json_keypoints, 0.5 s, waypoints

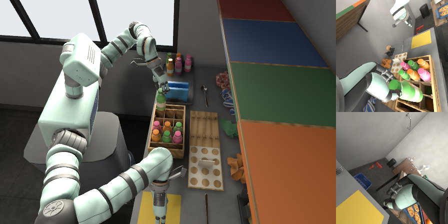R 441 -444 941, -2 -13 -99, -14 -98 14, 11, tips 13 27 105, 18 51 105, 3 52 105. L 459 48 1044, 0 0 -100, -63 77 0, 21, tips 12 -21 104, 17 -55 105, 3 -55 106. Base. Camera 449 -569 1645, 5 63 -77, 100 -6 1
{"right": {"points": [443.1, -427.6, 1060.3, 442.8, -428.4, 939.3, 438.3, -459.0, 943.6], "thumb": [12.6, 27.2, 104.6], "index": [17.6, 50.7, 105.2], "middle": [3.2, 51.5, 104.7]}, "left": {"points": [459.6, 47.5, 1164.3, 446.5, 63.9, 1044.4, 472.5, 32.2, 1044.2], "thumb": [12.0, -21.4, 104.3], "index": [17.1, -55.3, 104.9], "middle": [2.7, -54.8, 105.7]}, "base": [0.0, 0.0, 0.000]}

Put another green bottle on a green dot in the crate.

{"right": {"points": [443.2, -428.1, 1060.0, 443.0, -429.1, 939.1, 438.5, -459.1, 943.2], "thumb": [12.4, 27.3, 104.6], "index": [17.3, 51.1, 104.6]}, "left": {"points": [441.5, 10.5, 1127.8, 433.4, 21.5, 1007.9, 449.4, 0.4, 1007.8], "thumb": [12.9, -40.2, 98.5], "index": [16.7, -44.6, 101.5], "middle": [3.4, -46.9, 102.8]}}
